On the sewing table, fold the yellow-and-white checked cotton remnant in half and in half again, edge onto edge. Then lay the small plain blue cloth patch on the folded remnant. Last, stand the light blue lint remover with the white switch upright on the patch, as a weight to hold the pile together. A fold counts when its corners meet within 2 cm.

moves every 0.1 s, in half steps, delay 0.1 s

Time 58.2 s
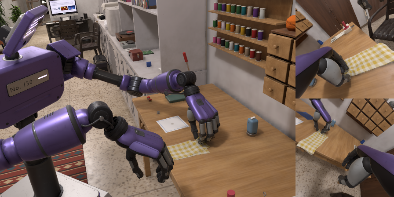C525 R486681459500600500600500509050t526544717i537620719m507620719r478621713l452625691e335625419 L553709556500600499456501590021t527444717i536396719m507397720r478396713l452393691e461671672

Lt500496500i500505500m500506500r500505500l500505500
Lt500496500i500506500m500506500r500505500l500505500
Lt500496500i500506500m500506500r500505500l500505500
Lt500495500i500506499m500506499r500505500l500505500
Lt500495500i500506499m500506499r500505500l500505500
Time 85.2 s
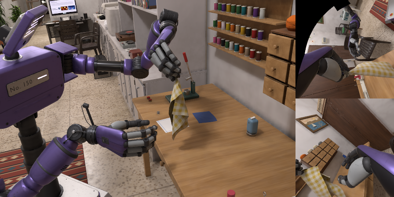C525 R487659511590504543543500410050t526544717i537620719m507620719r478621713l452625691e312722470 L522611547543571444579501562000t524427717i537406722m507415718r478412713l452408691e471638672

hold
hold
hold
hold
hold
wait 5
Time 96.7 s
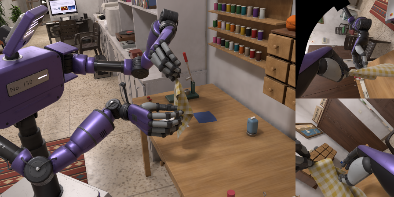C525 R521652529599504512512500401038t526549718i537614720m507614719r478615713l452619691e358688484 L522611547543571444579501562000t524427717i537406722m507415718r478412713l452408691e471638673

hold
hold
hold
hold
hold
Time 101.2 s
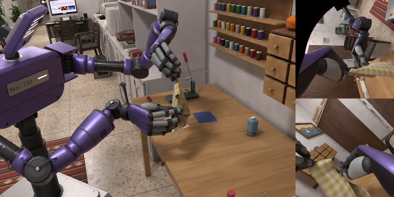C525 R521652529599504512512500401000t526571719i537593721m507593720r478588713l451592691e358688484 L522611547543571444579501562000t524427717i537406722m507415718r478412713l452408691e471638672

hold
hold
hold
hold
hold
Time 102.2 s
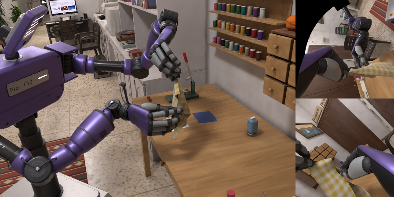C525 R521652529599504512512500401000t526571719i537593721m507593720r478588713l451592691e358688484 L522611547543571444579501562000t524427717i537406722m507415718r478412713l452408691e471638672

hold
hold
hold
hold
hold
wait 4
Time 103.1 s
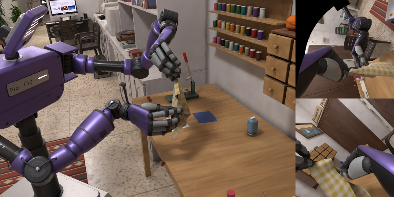C525 R521652529599504512512500401000t526571719i537593721m507593720r478588713l451592691e358688484 L522611547543571444579501562000t524427717i537406722m507415718r478412713l452408691e471638672

hold
hold
hold
hold
hold
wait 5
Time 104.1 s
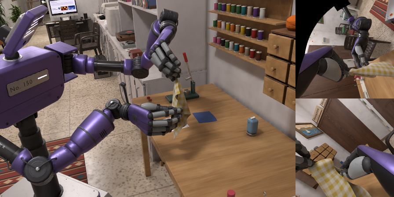C525 R521652529599504512512500401000t526571719i537593721m507593720r478588713l451592691e358688484 L522611547543571444579501562000t524427717i537406722m507415718r478412713l452408691e471638672

hold
hold
hold
hold
hold
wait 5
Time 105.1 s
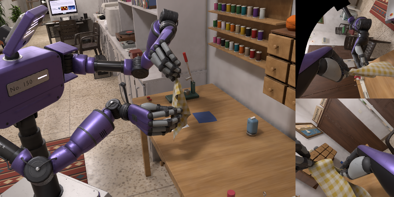C525 R521652529599504512512500401000t526571719i537593721m507593720r478588713l451592691e358688484 L522611547543571444579501562000t524427717i537406722m507415718r478412713l452408691e471638672

hold
hold
hold
hold
hold
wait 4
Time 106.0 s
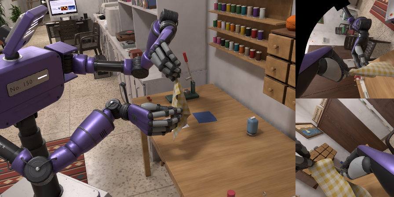C525 R521652529599504512512500401000t526571719i537593721m507593720r478588713l451592691e358688484 L522611547543571444579501562000t524427717i537406722m507415718r478412713l452408691e471638672

hold
hold
hold
hold
hold
hold
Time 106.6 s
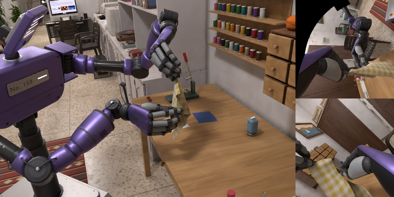C525 R521652529599504512512500401000t526571719i537593721m507593720r478588713l451592691e358688484 L522611547543571444579501562000t524427717i537406722m507415718r478412713l452408691e471638672

hold
hold
hold
hold
hold
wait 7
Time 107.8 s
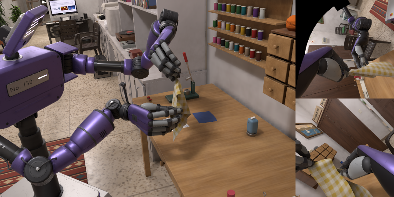C525 R521652529599504512512500401000t526571719i537593721m507593720r478588713l451592691e358688484 L522611547543571444579501562000t524427717i537406722m507415718r478412713l452408691e471638672

hold
hold
hold
hold
hold
hold
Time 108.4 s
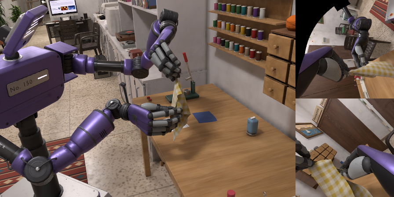C525 R521652529599504512512500401000t526571719i537593721m507593720r478588713l451592691e358688484 L522611547543571444579501562000t524427717i537406722m507415718r478412713l452408691e471638672

hold
R496498499
R492486494497494506500e506474466 L496504501
R485474487494488514500e508448431 L494508503
R478460480488482522500e503440414 L496510504
R472454480485478528500e494442414 L494512506
R471448478485476528500e493438418 L494514506
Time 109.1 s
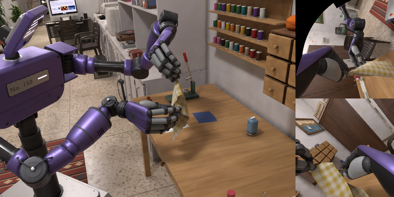C525 R519648527597512519519497402000t526571719i537593721m507594720r478588713l451592691e359681473 L522612548543571444579501562000t524427717i537406722m507415718r478412713l452408691e471639673

R472448480484474527500e494432422 L496514504
R476450481483474528500e495426429 L496514504501500501500
R478450483481476527500e498422438 L493514504501498501500
R480446486480476525500e499418448 L491514503
R480450488478476524500e502418456 L490514504500498500500
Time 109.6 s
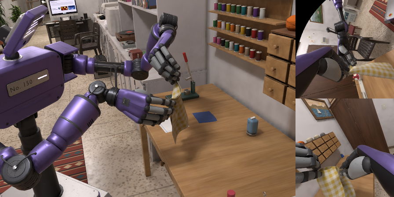C525 R512637523585539534541492409000t526572719i537594721m507594720r478588713l451591691e357663454 L521616549544571445578501562000t524427717i537406722m507415718r478412713l452408691e470642676

R485448490477478522500e505416465 L490512504500496500500
R487452493477478522500e506416475 L490514504500496500500
R492450494476478521500e509418486 L489514503500496500500
R493450496476478518500e511422495 L487514501500494500500
R494452497476478518500e511420497 L486514500500494500500
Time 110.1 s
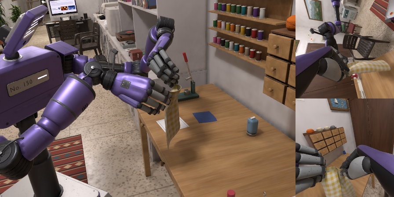C525 R508626522566564540561485422000t525572719i537594721m507594720r478588713l451591691e358640445 L519620550546571446576500565000t524427717i537406722m507415718r478412713l452408691e469646679

R497452500476478518500 L486514500500496500500
R496452501474480517500 L486514503500496500500
R496452504474480514500 L486512503499494501500
R494454506473480512500 L483512500499494501500
R494456506473478510500 L484512498500494500500
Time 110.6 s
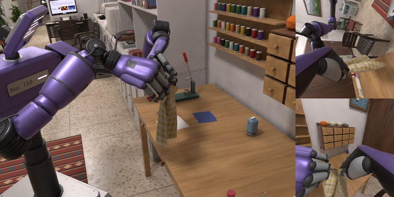C525 R506616522545582534578482440000t525572719i537594722m507594720r478588713l451591691e362618446 L517624550549571449571500570000t524427717i537406722m507415718r478412713l452408691e468650682

R497460508472478508500 L483514497501494501500
R497460508472480505500 L483510497500494500500
R496460513473480504500 L482508495500494500500
R496462515472478502500 L480508497500494500500
R496462515473478501500e509458533 L479510495500494500500e499506487
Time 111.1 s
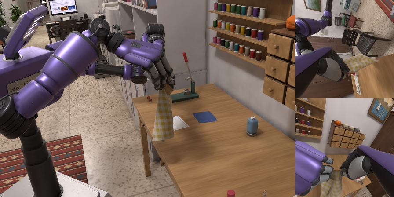C525 R505606523530593519590478463000t525572718i537594721m507594720r478588713l451591691e365601454 L513627550553571453566500575000t524427717i537406722m507415718r478412713l452408691e468653684

R496464515473480501500 L479510495500494500500e497508494
R496466513476482501500 L483508497499496501500
R496472513480484500500 L486506497499496501500
R497478508487488498500 L490508498
R496482504492492497500 L493508498503498500500
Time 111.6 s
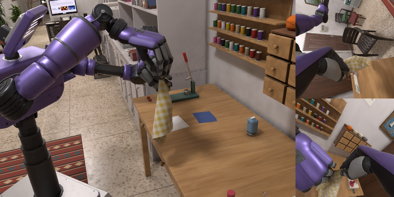C525 R504598526523597501596477487000t524572718i538594722m507594720r478588713l451592691e366588462 L509629549555571456561501579000t524427717i537405722m507415718r478412713l452408691e467654686

R494486500496496499500
R494488500500498497500 L499506501
L500508503501500501500
hold
hold
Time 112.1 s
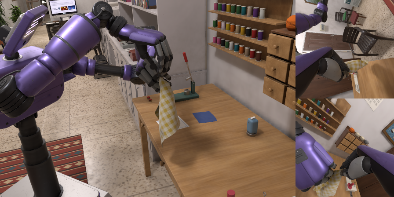C525 R504597526524597498597476492000t524572718i538594722m507594720r478588713l451591691e366587463 L508629548556570456561501579000t524427717i537405722m507415718r478413712l452408691e467655686

hold
hold
hold
hold
hold
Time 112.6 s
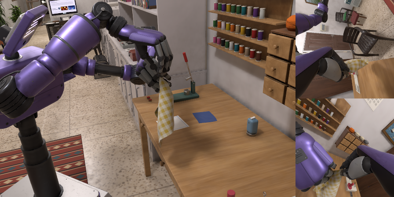C525 R504597526524597498597476492000t524572718i538594722m507594720r478588713l451591691e366587462 L508629548556570456561502579000t524427717i537405722m507415718r478413712l452408691e467655686

hold
hold
hold
hold
hold
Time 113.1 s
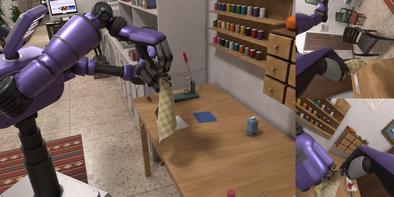C525 R504597526524597498597476492000t524572718i538594722m507594720r478588713l451591691e366587462 L508629548556570456561502579000t524427717i537405722m507415718r478413712l452408691e467655686

hold
hold
hold
hold
hold
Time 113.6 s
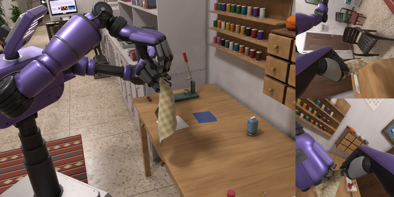C525 R504597526524597498597476492000t524572718i538594722m507594720r478588713l451591691e366587462 L508629548556570456561502579000t524427717i537405722m507415718r478413712l452408691e467655686

hold
hold
hold
hold
hold
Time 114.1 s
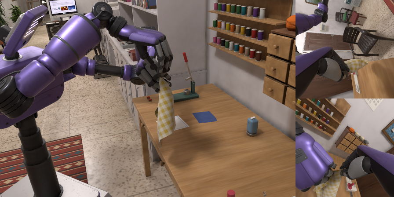C525 R504597526524597498597476492000t524572718i538594722m507594720r478588713l451591691e366587462 L508629548556570456561502579000t524427717i537405722m507415718r478413712l452408691e467655686

hold
hold
hold
hold
hold
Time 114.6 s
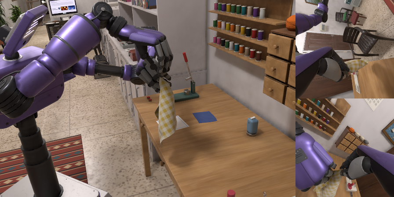C525 R504597526524597498597476492000t524572718i538594722m507594720r478588713l451591691e366587462 L508629548556570456561502579000t524427717i537405722m507415718r478413712l452408691e467655686

hold
hold
hold
hold
hold
hold
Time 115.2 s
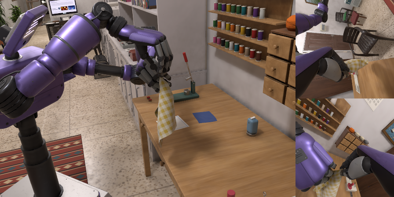C525 R504597526524597498597476492000t524572718i538594722m507594720r478588713l451591691e366587462 L508629548556570456561502579000t524427717i537405722m507415718r478413712l452408691e467655686

hold
hold
hold
hold
hold
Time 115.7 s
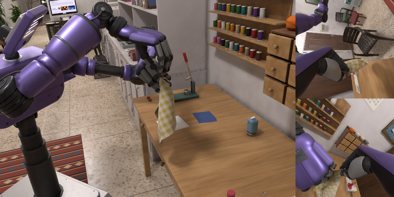C525 R504597526524597498597476492000t524572718i538594722m507594720r478588713l451591691e366587462 L508629548556570456561502579000t524427717i537405722m507415718r478413712l452408691e467655686

hold
L499508501503498500500t505477491i498520493m501503498r500498501l500499500
Lt503494497i499506497m500492501r499488501l499490501
Lt503513500i500488500m499478502r500479501l499481501
Lt502526501i499480498m499472502r500470502l500475500
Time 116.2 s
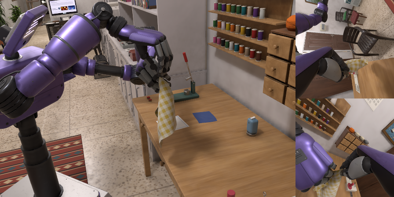C525 R504597526524597498597476492000t524572718i538594722m507594720r478588713l451591691e366587462 L508629548556570456560501580000t524427716i537402722m507412717r478407713l451402692e467655687

Lt501528501i499481499m501477500r501479500l501483499
Lt500516501i500486499m501487500r500489499l501489499
Li500496499
Lr499499500l500497500
Lt500499500
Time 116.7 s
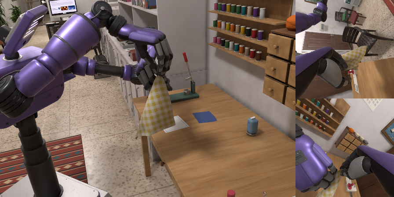C525 R504596526524597498597476492000t524572719i537593721m507594720r478588713l451591691e366587462 L508630549556571457560501580046t527455718i537382720m507382719r478381713l452379691e467655686

hold
hold
hold
hold
hold
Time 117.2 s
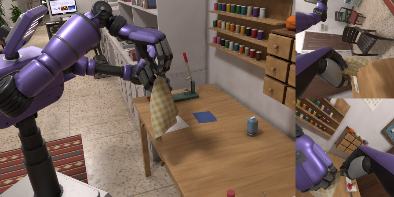C525 R504596526524597498597476492000t524572719i537593721m507594720r478588713l451591691e366587462 L508630549556571457560501580045t527454718i536383719m507382719r478381713l452378691e467655686

hold
hold
hold
hold
hold
